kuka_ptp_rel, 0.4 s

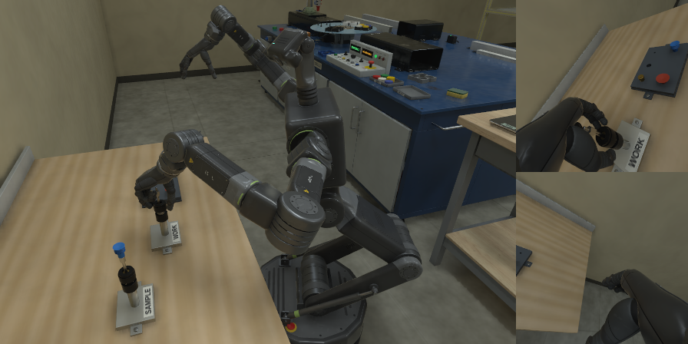R joints 133 51 -74 105 -88 104 -126, 450 -221 1153, 0 0 -100, 100 0 0, 96, tips 15 -12 123, 21 106 124, 4 106 125, -13 107 122, -28 104 102. L joints 139 82 -109 117 90 -71 23, 455 352 976, 0 0 -100, -97 23 0, 40, tips 15 -19 125, 23 -74 126, 7 -74 125, -10 -40 66, -22 -39 60. Torso joints 180. Camera 147 1084 1525, 6 -85 -52, -100 -6 -1

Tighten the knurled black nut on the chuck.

L: PTP_REL {A1 1.49, A2 -11.89, A3 -3.65, A4 4.35, A5 -13.45, A6 -20.78, A7 54.75}
